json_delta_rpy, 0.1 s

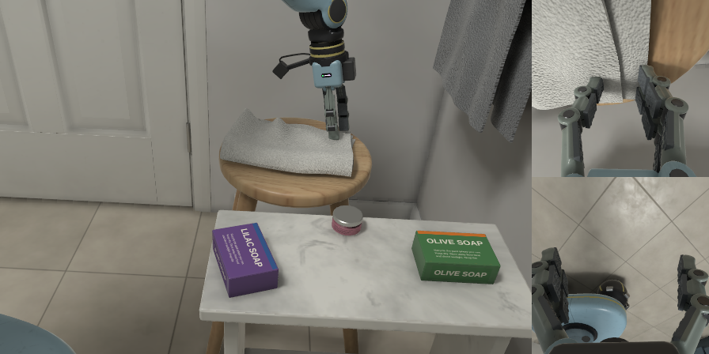R 628 -243 541, -1 0 -100, 0 -100 0, 104. L 102 811 477, 24 4 -97, -53 84 -9, 36. Camera 645 97 955, -60 58 -56, 68 73 4

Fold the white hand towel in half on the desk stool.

{"left": {"position": {"x": 0.0, "y": -0.2, "z": -0.3}, "rotation": {"roll": -0.3, "pitch": -0.4, "yaw": 0.0}, "grip": 0.32}}
